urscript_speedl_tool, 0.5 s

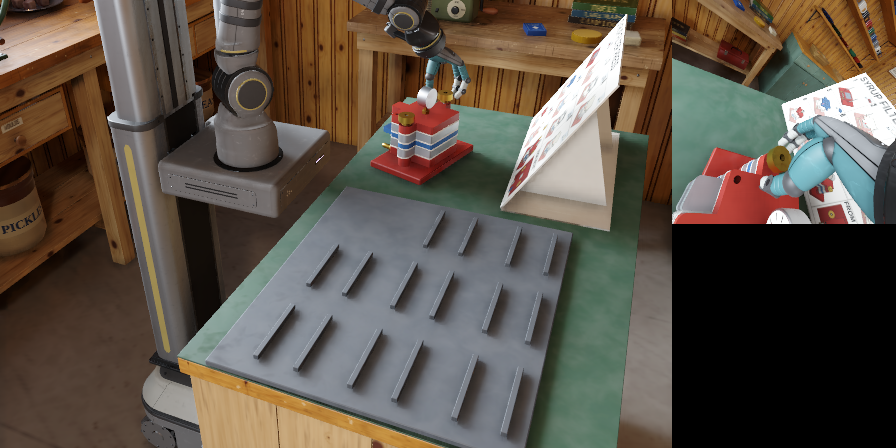R 219 531 1297, -2 100 0, 92 2 40, 44, tips 13 11 104, 18 67 105, 3 67 105. Base. Camera 657, 0 55 84, 100 1 0

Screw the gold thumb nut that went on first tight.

speedl(in_tool([0.002, 0.002, 0.001, -0.01, 0.01, 1.43]), a=5)
rq_move(115)
set_thumb([0.000, 0.000, 0.000])
set_index([0.000, 0.000, 0.000])
set_middle([0.000, 0.000, 0.000])
set_base([0.000, 0.000, 0.000])
